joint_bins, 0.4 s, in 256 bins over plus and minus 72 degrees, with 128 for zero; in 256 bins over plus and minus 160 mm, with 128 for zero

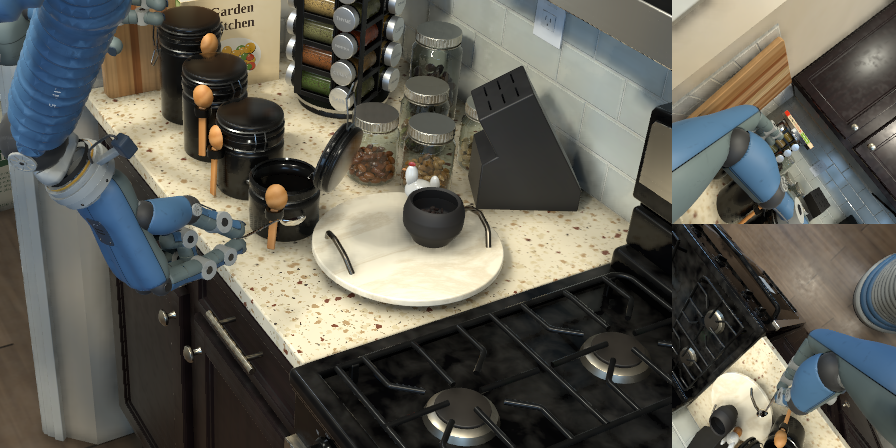R joints 121 10 35 126 46 58 113, 662 -138 1034, 95 15 -27, -21 -34 -92, 0, tips 28 63 198, 32 84 200, 11 72 101, -19 69 90. L joints 118 46 14 126 -37 82 52, 702 305 1175, 73 -68 -2, -68 -73 -9, 154, tips 26 17 196, 37 -167 199, 7 -168 200, -22 -169 194. Torso joints 380. Camera 128 -1282 1891, 44 71 -55, 87 -50 5

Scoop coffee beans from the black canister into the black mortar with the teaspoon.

120 118 146 122 142 141 147 0 128 128 128 128 128 128 128 128 128 128 128 128 128 128 128 128 128 128 128 255 128 128 128 128 128 128 128 128 128 128 128 128 128
